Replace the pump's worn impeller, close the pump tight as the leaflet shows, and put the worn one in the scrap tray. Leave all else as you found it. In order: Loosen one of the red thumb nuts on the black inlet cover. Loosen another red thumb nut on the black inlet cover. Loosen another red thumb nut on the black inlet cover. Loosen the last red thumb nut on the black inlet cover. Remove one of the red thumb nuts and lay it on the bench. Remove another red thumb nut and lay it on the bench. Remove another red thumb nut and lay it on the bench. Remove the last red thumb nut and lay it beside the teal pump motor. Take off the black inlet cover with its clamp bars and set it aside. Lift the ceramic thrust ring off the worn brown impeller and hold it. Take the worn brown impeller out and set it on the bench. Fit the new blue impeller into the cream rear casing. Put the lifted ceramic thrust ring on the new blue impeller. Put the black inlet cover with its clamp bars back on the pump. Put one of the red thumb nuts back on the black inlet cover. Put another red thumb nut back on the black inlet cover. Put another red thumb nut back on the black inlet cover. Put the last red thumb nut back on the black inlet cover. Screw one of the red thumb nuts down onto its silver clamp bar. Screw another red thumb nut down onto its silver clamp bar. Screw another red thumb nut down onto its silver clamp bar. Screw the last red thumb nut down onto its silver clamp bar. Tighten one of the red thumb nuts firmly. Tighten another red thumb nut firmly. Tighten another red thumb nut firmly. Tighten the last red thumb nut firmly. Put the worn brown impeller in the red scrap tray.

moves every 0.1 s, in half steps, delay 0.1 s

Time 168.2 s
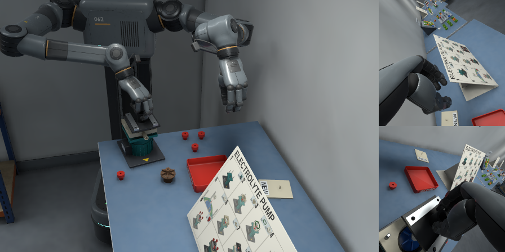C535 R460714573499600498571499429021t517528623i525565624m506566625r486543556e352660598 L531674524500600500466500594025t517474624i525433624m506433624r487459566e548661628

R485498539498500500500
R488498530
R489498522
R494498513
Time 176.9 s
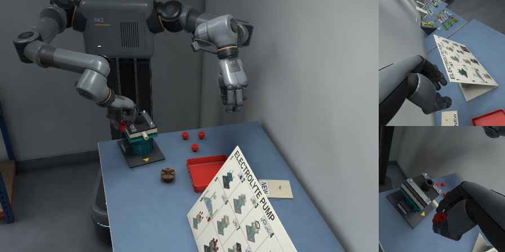C535 R447710554501600499573500568019t517528623i525563624m506564625r487542557e366664595 L531674525500600500466500594025t517474624i525433624m506433624r487459566e548662627

R529514577502454502500
R520526556502464500500
R510530529502480500500
R503528508
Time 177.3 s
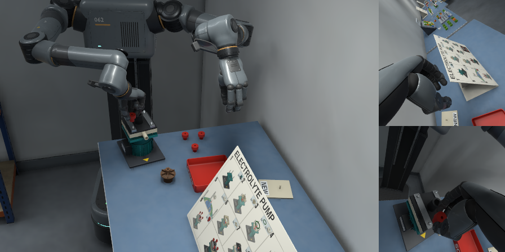C535 R453714569500600500548500588019t517528623i525563624m506564625r487542557e372665594 L531674525500600500466500594025t517474624i525433624m506433624r487459566e548662627

R498516500500498500500
hold
hold
hold
R502500500
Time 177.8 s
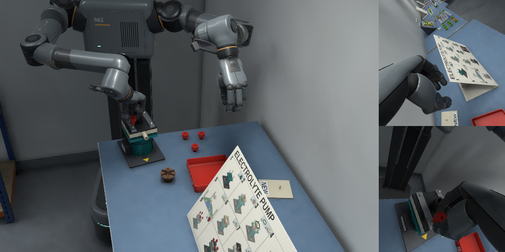C535 R452717569500600500547500588019t517528623i525563624m506564625r487542557e372666594 L530674525500600500466500594025t517474624i525433624m506433624r487459566e548662627

R502502498
R500504498
R500508498
R500510500
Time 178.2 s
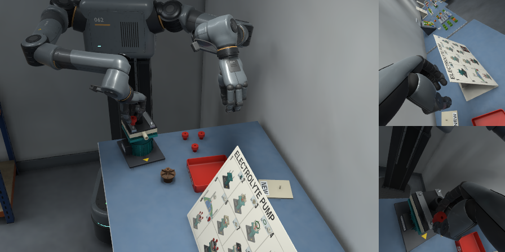C535 R453717568500600500547500588019t517528623i525563624m506564625r487542557e372666594 L531674524500600500466500594025t517474624i525433624m506433624r487459566e548662627

R500510502
R500510502
R500510500
R498510500
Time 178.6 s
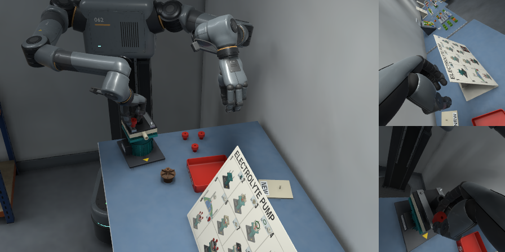C535 R453719568500600500547500588019t517528623i525563624m506564625r487542557e373668594 L531674525500600500466500594025t517474624i525433624m506433624r487459566e548662627

R498510500
R500506500
hold
R500500500
